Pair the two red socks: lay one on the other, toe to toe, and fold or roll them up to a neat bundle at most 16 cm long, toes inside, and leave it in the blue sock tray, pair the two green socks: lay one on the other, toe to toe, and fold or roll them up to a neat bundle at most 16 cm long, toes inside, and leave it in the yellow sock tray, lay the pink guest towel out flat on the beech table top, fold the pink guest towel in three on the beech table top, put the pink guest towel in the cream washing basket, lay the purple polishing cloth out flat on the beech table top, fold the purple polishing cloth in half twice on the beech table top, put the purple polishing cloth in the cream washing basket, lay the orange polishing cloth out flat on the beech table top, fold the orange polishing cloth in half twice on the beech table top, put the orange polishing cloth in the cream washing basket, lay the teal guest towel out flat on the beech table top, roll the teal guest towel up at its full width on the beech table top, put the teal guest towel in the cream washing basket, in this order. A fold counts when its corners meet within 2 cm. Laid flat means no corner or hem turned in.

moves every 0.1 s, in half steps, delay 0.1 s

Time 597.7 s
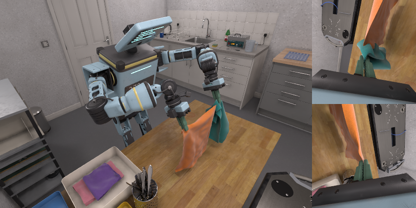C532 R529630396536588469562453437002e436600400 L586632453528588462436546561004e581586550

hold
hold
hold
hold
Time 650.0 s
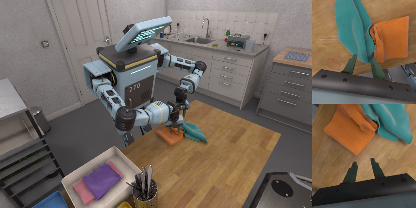C532 R523693460508599507600491500039e458624414 L541696505503600503402503480042e582624565

R448498502501538503500 L533496466499528502500
R447498508501538503503 L534496464501528503500
R448500518501538503500 L534502464502528501500
R452500528500538504500 L535502460499528502500
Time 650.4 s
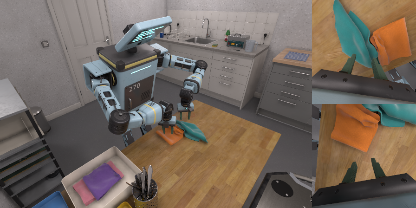C532 R512693461508600505596494472042e450625410 L548695498502600503400502501047e582621562

R462502538500538504500 L533504459499528502500
R471502546500538504503 L534506462501528503500
R483502550501538503500 L531508462501528503500
R491504552501538503500e528518523 L529510461499528502505
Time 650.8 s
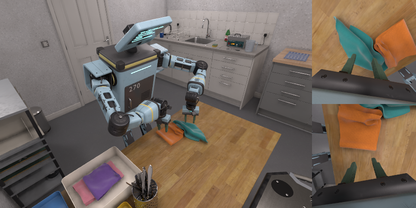C532 R504693470507600503584496446045e449629411 L556696489500600503402500522047e582620557

R500504551501538503500 L527514460499528502500
R508504551501538503503 L526518462502528501500
R514504547501538503500 L523520465502528501500
R518504545500538504500 L519522467499528502500
